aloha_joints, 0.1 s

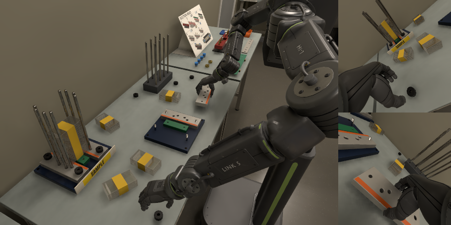R joints 55 40 -116 120 -1 -73 104, 349 -101 45, 0 0 -100, 99 13 0, 45, tips 13 11 105, 18 68 105, 3 69 106, -10 68 102, -23 67 92. L joints 84 107 -134 97 73 -3 12, 278 567 91, 0 0 -100, -99 -15 0, 44, tips 13 -11 104, 18 -67 105, 3 -67 105, -11 -68 102, -23 -70 92. Torso joints 906. Base. Camera 103 882 691, 33 -72 -61, -91 -42 1
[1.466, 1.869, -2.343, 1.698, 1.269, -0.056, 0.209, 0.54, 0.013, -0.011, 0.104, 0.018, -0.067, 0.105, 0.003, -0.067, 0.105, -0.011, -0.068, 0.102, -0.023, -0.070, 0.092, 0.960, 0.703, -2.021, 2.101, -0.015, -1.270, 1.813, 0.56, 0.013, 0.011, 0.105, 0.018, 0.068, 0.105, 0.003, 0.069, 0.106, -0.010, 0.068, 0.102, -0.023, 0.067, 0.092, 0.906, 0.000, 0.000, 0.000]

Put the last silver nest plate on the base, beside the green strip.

[1.461, 1.869, -2.338, 1.699, 1.272, -0.055, 0.207, 0.54, 0.013, -0.011, 0.104, 0.018, -0.067, 0.105, 0.003, -0.067, 0.105, -0.011, -0.068, 0.102, -0.023, -0.069, 0.092, 1.025, 0.726, -2.030, 2.169, 0.030, -1.275, 1.776, 0.38, 0.014, 0.048, 0.094, 0.017, 0.047, 0.101, 0.003, 0.056, 0.103, -0.011, 0.063, 0.102, -0.023, 0.067, 0.092, 0.905, 0.000, 0.000, 0.000]
